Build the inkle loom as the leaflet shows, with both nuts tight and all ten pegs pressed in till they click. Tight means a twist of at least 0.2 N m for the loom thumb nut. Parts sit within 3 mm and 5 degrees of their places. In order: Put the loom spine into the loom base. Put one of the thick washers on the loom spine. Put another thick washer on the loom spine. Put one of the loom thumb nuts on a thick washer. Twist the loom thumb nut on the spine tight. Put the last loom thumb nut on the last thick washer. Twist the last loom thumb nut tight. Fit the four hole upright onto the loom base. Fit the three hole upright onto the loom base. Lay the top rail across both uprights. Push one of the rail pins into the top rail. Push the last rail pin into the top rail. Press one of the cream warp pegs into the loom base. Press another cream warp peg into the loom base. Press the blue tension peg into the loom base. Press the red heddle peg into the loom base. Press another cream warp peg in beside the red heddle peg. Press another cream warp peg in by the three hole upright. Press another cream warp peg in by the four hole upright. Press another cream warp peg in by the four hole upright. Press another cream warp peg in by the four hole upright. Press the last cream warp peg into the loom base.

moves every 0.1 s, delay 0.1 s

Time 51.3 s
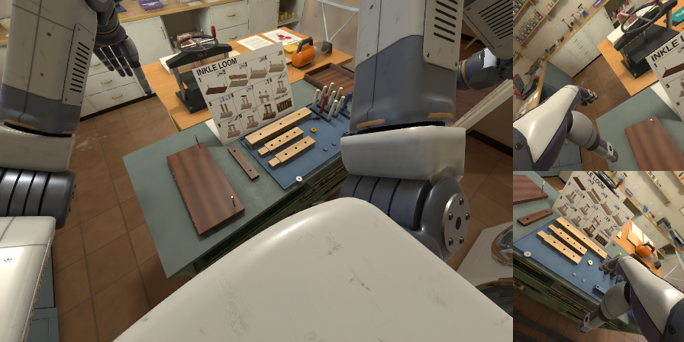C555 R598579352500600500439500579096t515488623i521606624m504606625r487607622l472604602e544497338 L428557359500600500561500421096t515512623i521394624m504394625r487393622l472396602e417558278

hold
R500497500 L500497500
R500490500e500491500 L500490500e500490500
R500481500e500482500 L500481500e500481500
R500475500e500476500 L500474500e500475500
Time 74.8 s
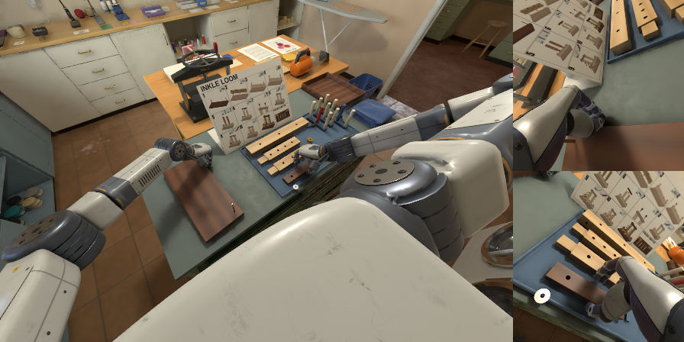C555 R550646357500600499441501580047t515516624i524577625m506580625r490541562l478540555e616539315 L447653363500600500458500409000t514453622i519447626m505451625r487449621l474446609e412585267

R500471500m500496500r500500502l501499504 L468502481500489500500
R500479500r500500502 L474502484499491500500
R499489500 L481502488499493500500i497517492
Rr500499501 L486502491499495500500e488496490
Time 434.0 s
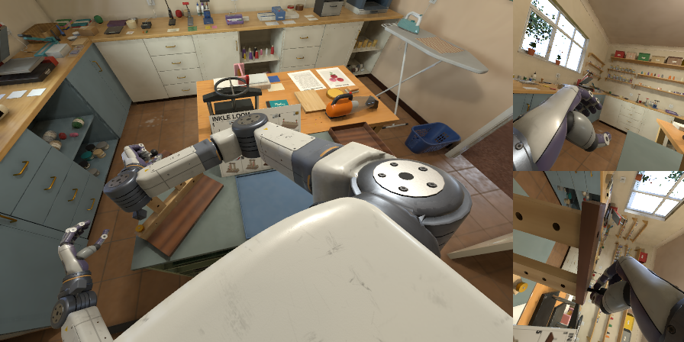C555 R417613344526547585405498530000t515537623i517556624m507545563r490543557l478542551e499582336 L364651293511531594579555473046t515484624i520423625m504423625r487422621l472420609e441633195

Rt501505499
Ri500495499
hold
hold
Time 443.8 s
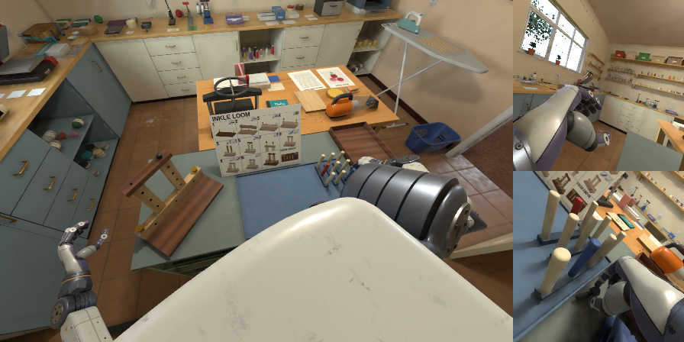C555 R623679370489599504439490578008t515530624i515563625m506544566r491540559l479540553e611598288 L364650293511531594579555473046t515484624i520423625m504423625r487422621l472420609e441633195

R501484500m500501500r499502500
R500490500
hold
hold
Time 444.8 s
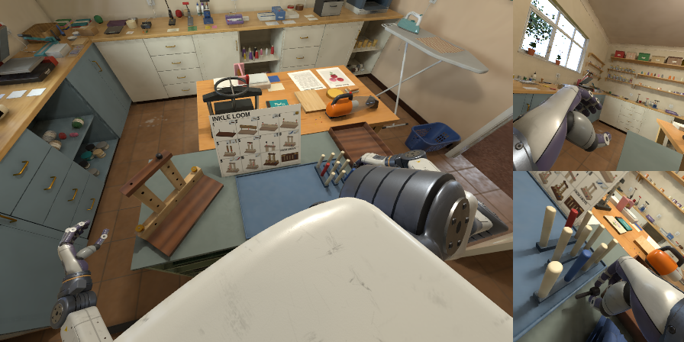C555 R623673370489599504439490578009t515530624i516563625m507544566r490542559l479541553e615594285 L364650293511531594579555473046t515484624i520423625m504423625r487422621l472420609e441633195

Re508484505
R501496500
R500489500e505493495
R501478500e506491490
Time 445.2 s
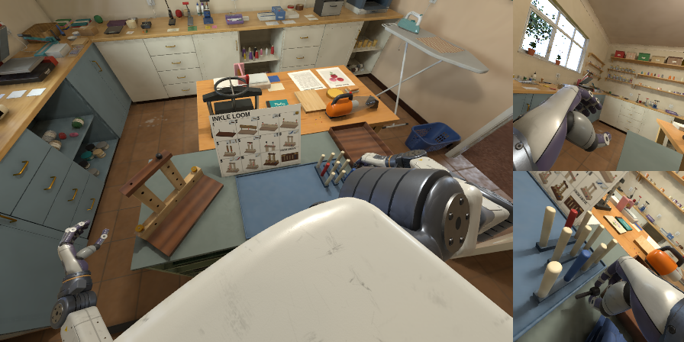C555 R624672370489599504439490578009t515530624i516563625m507544566r490542559l479541553e618588286 L364650293511531594579555473046t515484624i520423625m504423625r487422621l472420609e440633195

R501470499e509484488
R500461499e512476486
R496456499e513472484
R483459497e513470482
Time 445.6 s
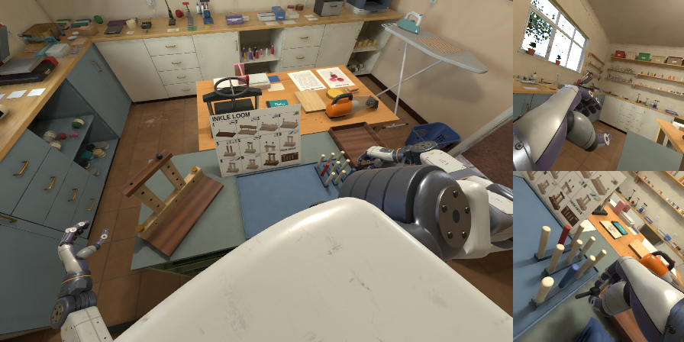C555 R624659370489599504439490578009t515530624i516563625m507544566r490542559l479541553e621582282 L364650293511531594579555473046t515484624i520423625m504423625r487422621l472420609e440633195

R466469495t501507498i501493498e511470483
R449480494t501508498i501492498m500500499r500501499e508474484
R439488494t501507498i501493498r500501498
R434493493502500501500t501505499i501494499r500501499
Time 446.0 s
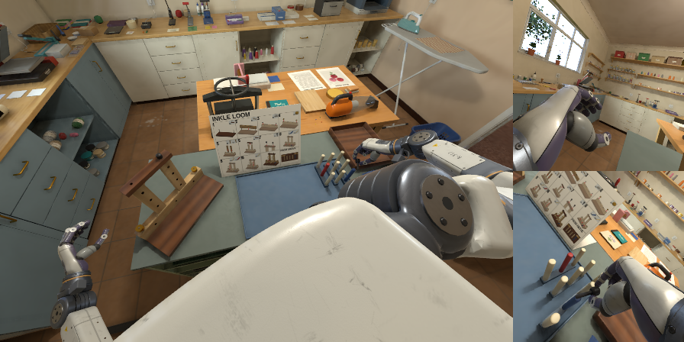C555 R609648368489599504439490578008t515530624i516563625m507544565r490542558l479541552e626570275 L364650293511531594579555473046t515484624i520423625m504423625r487422621l472420609e440633195

R433494492504499501500e504479500
R433495490508497501500i500494498m500500501e502488499
R433496488513495502500t500505499i500494498r500500501l500500501e501495498
R434497488517493503500e500501501
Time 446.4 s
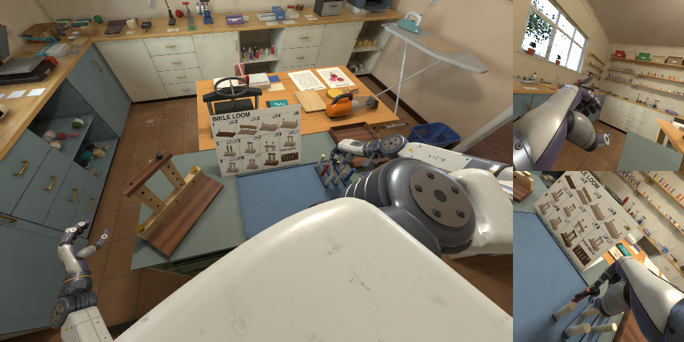C555 R582646364488599512437484576009t516530624i515563625m507544565r490543558l479541552e628562275 L364651293511531594579555473046t515484624i520423625m504423625r487422621l472420609e441633195

R435498489519493503500t500506498e499502511
R441498491518494502500t500508498i501493498r500500499e499495524
R448499492516495502500t500506498i501494498m500500499l500500499e497492535
R453499494514495502500t500505499i501495499e492483554
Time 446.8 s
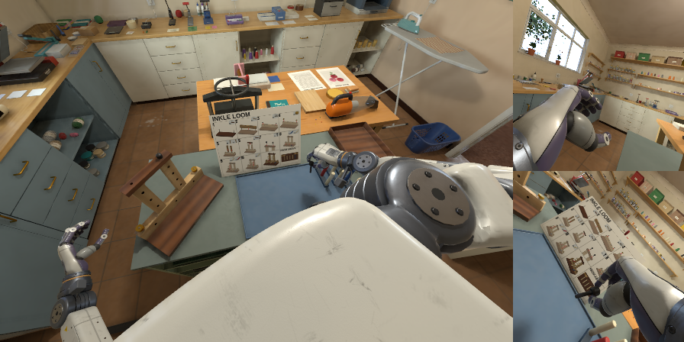C555 R557644360483593534431464563008t516530624i515563625m507544565r490542558l478541553e628560280 L364650293511531594579555473046t515484624i520423625m504423625r487422621l472420609e441633196

R450497494515494502500m500500501l501500500e480476580
R441496492517493503500t500506499i501494499m500500501r500500501e464480599
R435496489518493503500t500507498i501493498
R433495487519494502500t500509498i501491498m500500499r500500499l500500499e442514582
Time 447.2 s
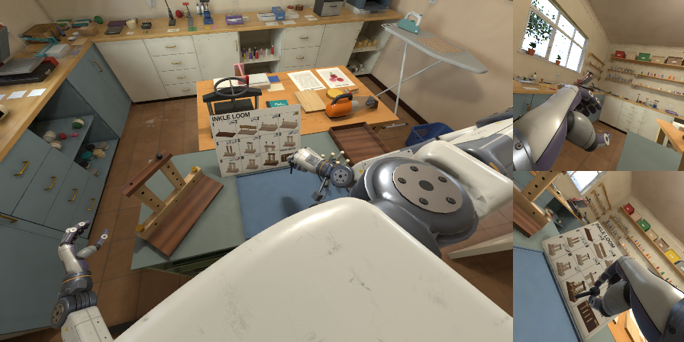C555 R535643358476583551428450548009t515530624i516563625m507544566r490542558l479541553e620553309 L364650293511531594579555473046t515484624i520423625m504423625r487422621l472420609e440633196

R435492485519494502500t501510497i501490497m500501498l500501499e446527561
R435490482518494503500t501511497i501489497r500501498e453538541
R437486483518494503500t501508498i501491497m500501498l500501499e460541526
R437485482518494502500t500505499i501495498m499500500e460540521
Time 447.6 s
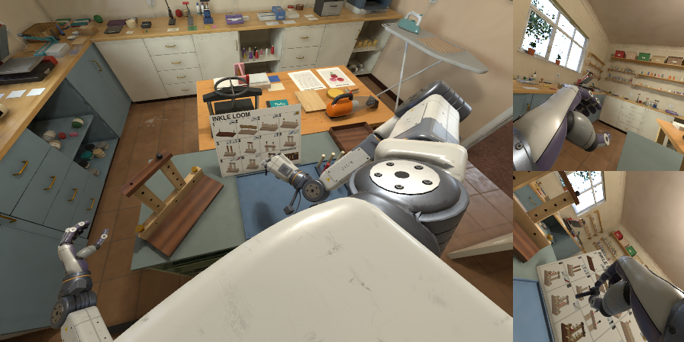C555 R509639352469566568427438527008t515531624i515563625m507545564r490543557l478542552e599561335 L364650293511531594579555473046t515484624i520423625m504423625r487422621l472420609e441633195

R438484482518494502500m500499501r500499501l500499501e455537519
R438483481517494502500m500499502e450533518
R439481480516494502500e449529515
R440479479516494502500e449525511
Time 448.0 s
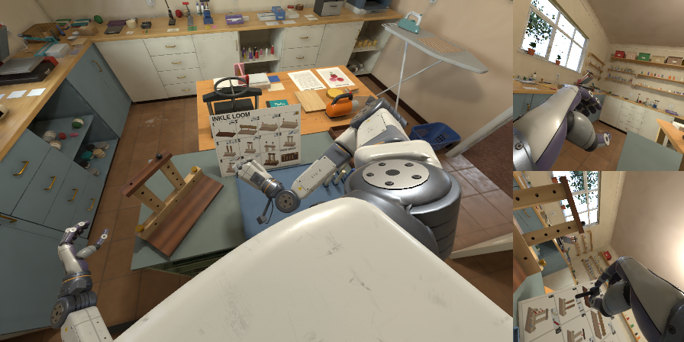C555 R486632346462550578427432508009t515530624i515563625m507544564r490542558l478541552e581577343 L364650293511531594579555473046t515484624i520423625m504423625r487422621l472420609e440633195

R441477478517494502500e449522508
R443476477516494502500e448518506
R444475477516494502500e449514505
R445474478516494502500e450509503
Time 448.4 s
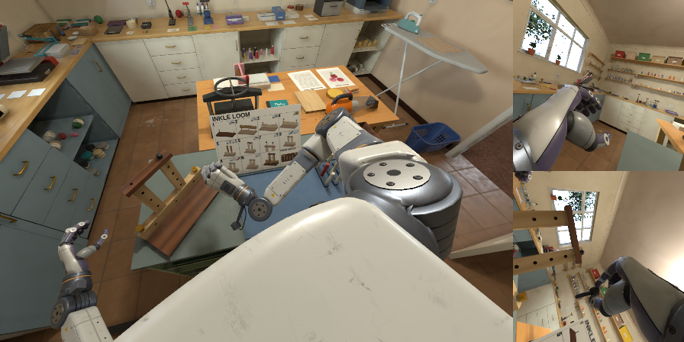C555 R462623337454530584429431487008t515530624i515563625m507544565r490542558l478541553e560586346 L364650293511531594579555473046t515484624i520423625m504423625r487422621l472420609e441633196

R444474477515494502500e449507500
R443475477512495502500e448505497
R440476478507497501500e445504494
R439477479503498500500t501506499i501493499m500500501r500500501e445502491
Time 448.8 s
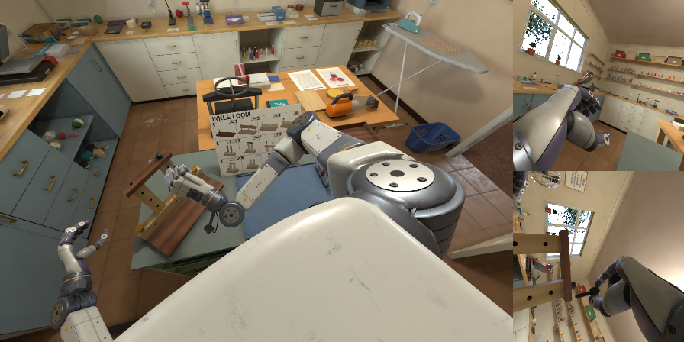C555 R436611326447511584433434467008t515530624i515563625m507544565r490542558l478541553e539590346 L364650293511531594579555473046t515484624i520423625m504423625r487422621l472420609e441633195

R437478480501499500500t501508498i501492498m499500500r499500500e444500487
R437481481t500509498i501491498m500500499r500501499l501501499e445500483
R449490486t500510497i501490497m500501498r500501498e456500483
R464502491t501512497i502489497l500501499
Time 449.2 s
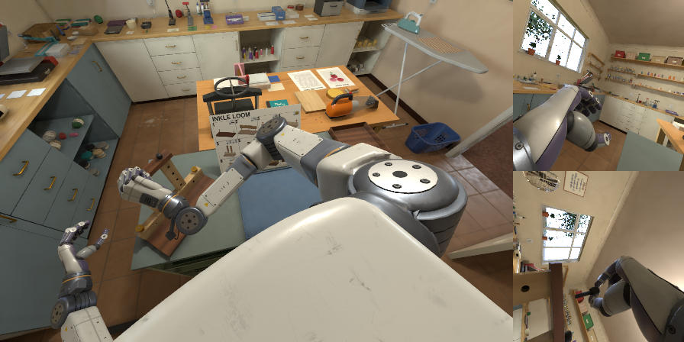C555 R411602319447509584434434465008t515530624i515563625m506544565r490542558l478541552e517590341 L364650293511531594579555473046t515484624i520423625m504423625r487422621l472420609e441633195

R482510497t501512496i502488496l500500499
R494512500t501511497m500500499
R501509501t501510497i501490497r500500499
Rt501506499i501494499
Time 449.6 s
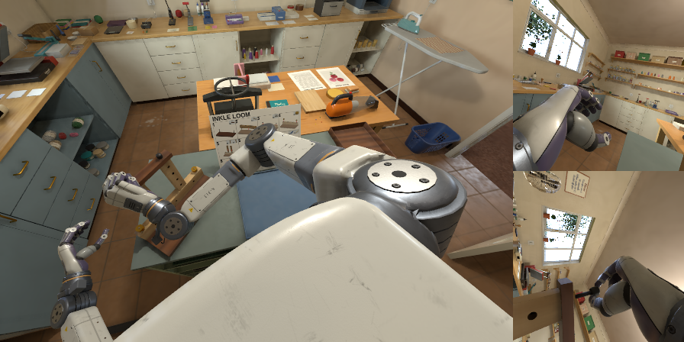C555 R404605317447509584433434465008t515531624i515562625m507545563r490543556l478542551e508592336 L364650293511531594579555473046t515484624i520423625m504423625r487422621l472420609e441633195

Rt500505499i501495499m500500501r500500501l500500501
Rm500499502
Rr500499502l501499502
R500500500500500499500m500500502
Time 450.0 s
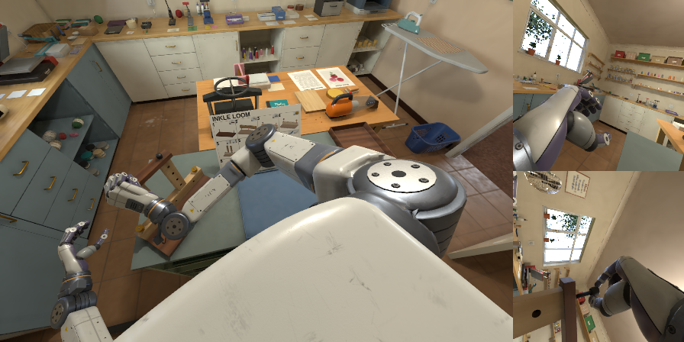C555 R405606317446509584434434465008t515530624i516563625m507544564r490543557l478542552e509592336 L364650293511531594579555473046t515484624i520423625m504423625r487422621l472420609e441633195

R500500500500500496500
R499500500500500494500
R499501501
R500502500
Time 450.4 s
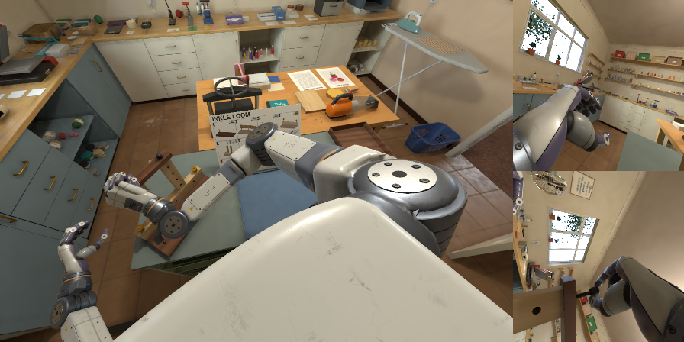C555 R404606317447512584430438465008t515530624i516563625m507545565r490542558l479541553e509592337 L364650293511531594579555473046t515484624i520423625m504423625r487422621l472420609e441633195

R500503500
R500504500
R500505500
R501505500
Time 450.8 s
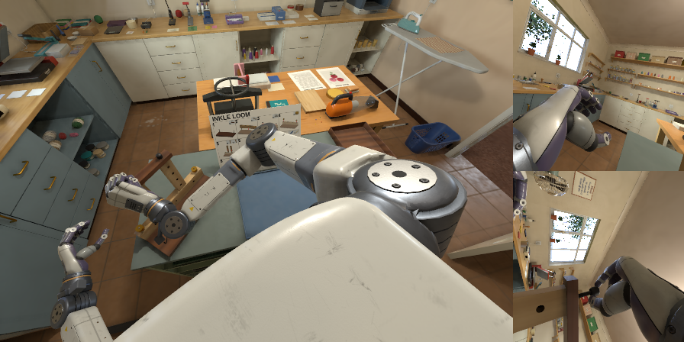C555 R404608317447512584430438465008t515530624i516563625m507545565r490542558l479541553e509592337 L364650293511531594579555473046t515484624i520423625m504423625r487422621l472420609e441633195

R500505500
R500506500
R500506500
R501506500
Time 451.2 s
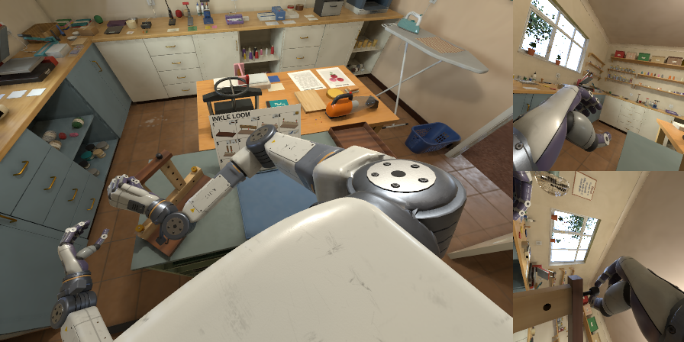C555 R404610317447512584430438465008t515530624i516563625m507545565r490542558l479541553e509593336 L364650293511531594579555473046t515484624i520423625m504423625r487422621l472420609e441633195

R500504500
hold
hold
hold
